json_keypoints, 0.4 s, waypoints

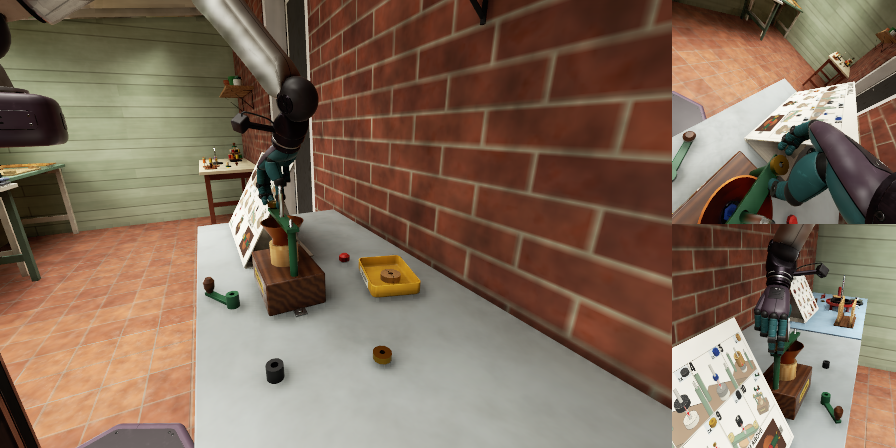R 469 -214 190, 1 -1 -100, 15 99 -1, 43, tips 15 18 124, 24 76 125, 6 76 126, -10 40 66, -21 39 60. Base. Camera 98 -793 348, 67 68 -31, 71 -71 -2
{"arm": {"points": [467.0, -213.6, 310.2, 463.9, -245.8, 190.4, 473.3, -183.1, 190.0], "thumb": [15.3, 17.6, 124.1], "index": [23.9, 76.0, 125.1], "middle": [6.2, 76.1, 125.5], "ring": [-9.7, 40.4, 65.6], "little": [-21.4, 39.0, 59.8]}, "base": [0.0, 0.0, 0.000]}

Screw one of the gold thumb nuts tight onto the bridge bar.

{"arm": {"points": [467.2, -215.4, 309.6, 491.9, -236.1, 189.8, 443.1, -195.7, 189.5], "thumb": [15.3, 17.2, 124.3], "index": [23.9, 76.5, 125.1], "ring": [-9.7, 40.5, 65.4], "little": [-21.1, 39.1, 59.3]}, "base": [-0.1, -0.1, 0.000]}
